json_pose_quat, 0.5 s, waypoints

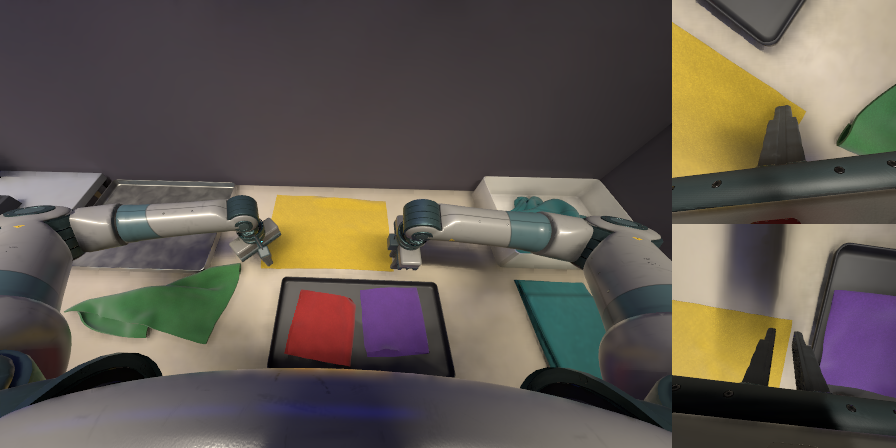R 449 -164 73, 13 0 -99, -99 1 -13, 24. L 463 233 14, 0 0 -100, -70 71 0, 0. Base. Camera 126 2 729, 57 2 -82, 3 -100 0
{"right": {"position": [0.449, -0.164, 0.073], "rotation": [0.046, -0.704, 0.708, -0.046], "gripper": 0.024}, "left": {"position": [0.463, 0.233, 0.014], "rotation": [0.002, -0.378, 0.926, -0.002], "gripper": 0.000}, "base": [0.000, 0.000, 0.000]}

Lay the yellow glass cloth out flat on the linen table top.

{"right": {"position": [0.451, -0.134, 0.100], "rotation": [0.003, -0.765, 0.644, -0.002], "gripper": 0.029}, "left": {"position": [0.479, 0.234, 0.063], "rotation": [0.001, -0.463, 0.886, -0.003], "gripper": 0.012}, "base": [0.001, 0.001, 0.000]}
